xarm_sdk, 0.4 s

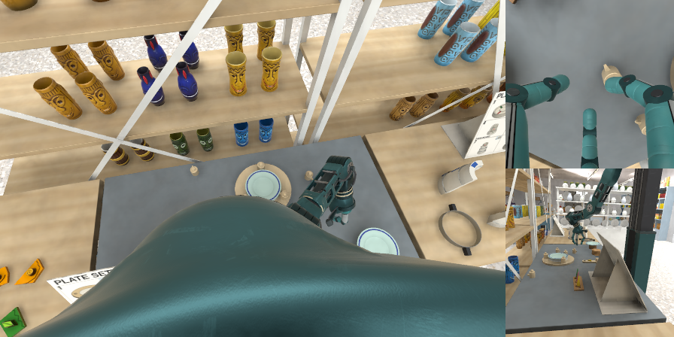R 291 -338 86, 0 2 -100, 95 31 1, 47, tips 0 -36 152, 26 15 152, -26 15 151. Base. Camera 92 -13 934, 44 -8 -89, -17 -99 0
arm.set_servo_cartesian([290.9, -338.4, 85.6, 179.5, -0.8, 108.0])
arm.set_gripper_position(272)
arm.move_thumb(0.0, -36.1, 151.9)
arm.move_index(25.8, 14.9, 151.5)
arm.move_middle(-26.0, 15.0, 151.2)
base.move(0.0, 0.0, 0.0)

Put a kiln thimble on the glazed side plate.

arm.set_servo_cartesian([322.9, -311.4, 85.9, 180.4, 0.1, 126.4])
arm.set_gripper_position(298)
arm.move_thumb(0.0, -34.1, 152.9)
arm.move_index(29.8, 16.9, 152.5)
arm.move_middle(-30.0, 17.0, 152.2)
